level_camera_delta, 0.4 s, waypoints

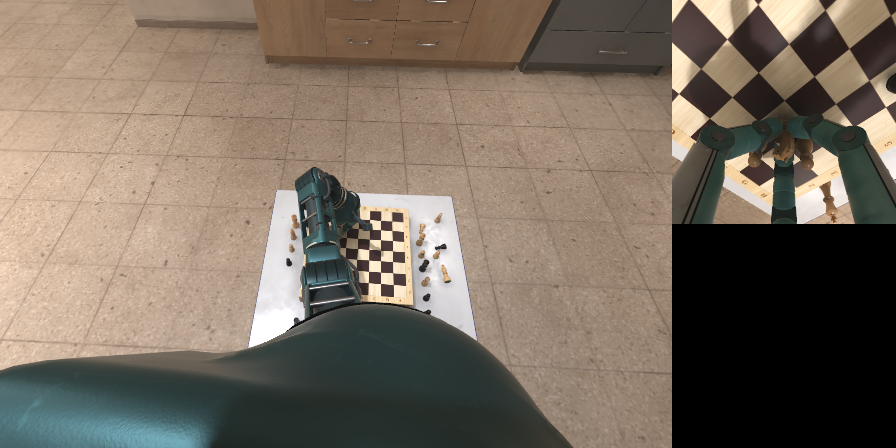R 16 793 459, 0 100 0, -97 0 -25, 8, tips 0 -11 152, 10 6 152, -12 7 152. Camera 1264, 0 86 51, 100 0 0

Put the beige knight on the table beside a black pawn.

R470465485500495500492t500509496i488494493m512494493
